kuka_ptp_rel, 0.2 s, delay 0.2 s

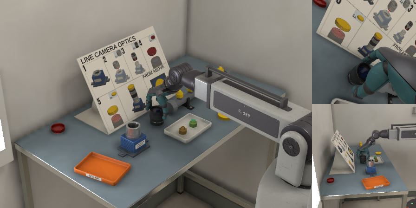R joints 19 88 48 -1 -51 1, 658 -195 52, 0 0 -100, 94 -34 0, 74, tips 15 3 122, 24 92 122, 6 92 123, -9 32 78, -19 32 71. Torso joints 618. Camera -174 1270 1079, 43 -75 -51, -87 -50 1

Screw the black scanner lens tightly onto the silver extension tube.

GRIP(68.2)
SET_thumb({thumb_x -0.1, thumb_y 4.2, thumb_z 0.0})
SET_index({index_x 0.0, index_y -4.8, index_z 1.0})
SET_middle({middle_x 0.0, middle_y -4.8, middle_z 0.0})
